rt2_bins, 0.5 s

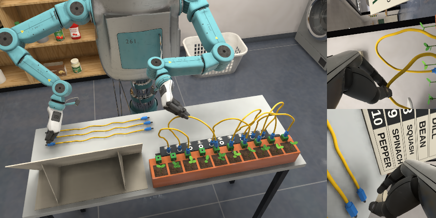R 390 -452 51, 3 -57 -82, 100 2 2, 12, tips 15 28 124, 15 66 125, 6 44 74. L 556 98 244, 56 66 -50, -83 45 -32, 0, tips 16 -38 125, 17 -52 126, 6 -45 63. Base. Camera 1203 -108 987, -68 13 -72, 20 98 -1

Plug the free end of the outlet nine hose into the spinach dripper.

0 128 128 128 128 128 128 224 128 128 128 128 128 128 128 128 128 133 136 123 128 128 128 255 128 128 128 128 128 128 128 128 128 128 128 128
